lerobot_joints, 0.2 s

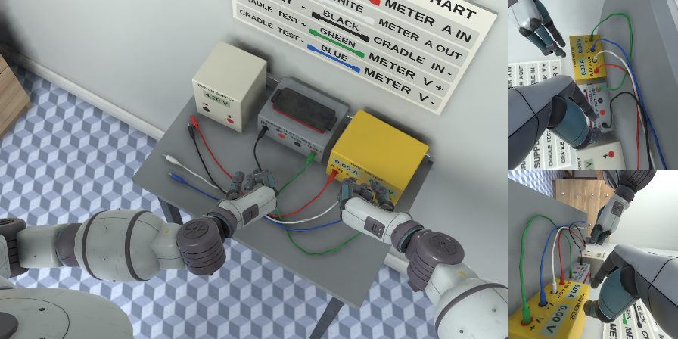R joints 103 66 -114 110 5 13 -2, 690 -191 154, 81 31 -50, -33 94 5, 16, tips 21 33 153, 23 83 155, 8 55 93. L joints 39 28 -57 124 -27 -74 -5, 614 43 98, 69 53 -50, -63 77 -6, 6, tips 21 -39 153, 24 -77 155, 9 -54 93. Torso joints 509. Base. Camera 156 -221 1290, 36 20 -91, 49 -87 0
{"right_j1.pos": 103.1, "right_j2.pos": 65.7, "right_j3.pos": -113.9, "right_j4.pos": 110.0, "right_j5.pos": 5.3, "right_j6.pos": 13.2, "right_j7.pos": -2.3, "right_grip.pos": 13, "right_thumb_x.pos": 21.3, "right_thumb_y.pos": 32.6, "right_thumb_z.pos": 153.0, "right_index_x.pos": 23.0, "right_index_y.pos": 83.0, "right_index_z.pos": 155.0, "right_middle_x.pos": 8.4, "right_middle_y.pos": 54.8, "right_middle_z.pos": 93.3, "left_j1.pos": 38.5, "left_j2.pos": 28.3, "left_j3.pos": -57.1, "left_j4.pos": 124.1, "left_j5.pos": -27.3, "left_j6.pos": -74.4, "left_j7.pos": -4.7, "left_grip.pos": 5, "left_thumb_x.pos": 21.3, "left_thumb_y.pos": -39.3, "left_thumb_z.pos": 153.3, "left_index_x.pos": 23.5, "left_index_y.pos": -76.7, "left_index_z.pos": 154.8, "left_middle_x.pos": 8.9, "left_middle_y.pos": -54.3, "left_middle_z.pos": 92.6, "t1.pos": 509.1, "forward.pos": 0.0, "left.pos": 0.0, "turn_left.pos": 0.0}

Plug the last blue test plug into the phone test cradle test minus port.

{"right_j1.pos": 102.7, "right_j2.pos": 65.6, "right_j3.pos": -113.8, "right_j4.pos": 109.8, "right_j5.pos": 5.4, "right_j6.pos": 13.2, "right_j7.pos": -2.5, "right_grip.pos": 14, "right_thumb_x.pos": 21.5, "right_thumb_y.pos": 32.9, "right_thumb_z.pos": 153.0, "right_index_x.pos": 22.1, "right_index_y.pos": 83.4, "right_index_z.pos": 155.0, "right_middle_x.pos": 8.6, "right_middle_y.pos": 54.2, "right_middle_z.pos": 92.6, "left_j1.pos": 36.8, "left_j2.pos": 26.4, "left_j3.pos": -56.6, "left_j4.pos": 123.8, "left_j5.pos": -32.4, "left_j6.pos": -81.0, "left_j7.pos": -2.5, "left_grip.pos": 5, "left_thumb_x.pos": 21.4, "left_thumb_y.pos": -39.1, "left_thumb_z.pos": 153.3, "left_index_x.pos": 23.1, "left_index_y.pos": -76.6, "left_index_z.pos": 154.7, "left_middle_x.pos": 8.9, "left_middle_y.pos": -54.3, "left_middle_z.pos": 92.2, "t1.pos": 510.2, "forward.pos": 0.1, "left.pos": 0.0, "turn_left.pos": 0.0}
